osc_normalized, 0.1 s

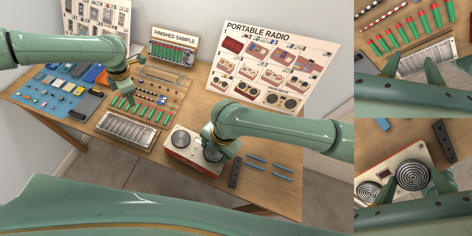R 328 -75 99, -1 0 -100, -56 -83 1, 71. L 468 256 140, 1 0 -100, -79 -62 -1, 50. Base. Camera 109 12 638, 52 9 -85, 17 -99 0

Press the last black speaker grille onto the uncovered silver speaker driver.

[0.000, 0.001, -0.019, 0.003, -0.013, -0.001, -0.11, 0.000, 0.000, 0.000, 0.000, 0.000, 0.000, 0.08, 0.000, 0.000, 0.000]
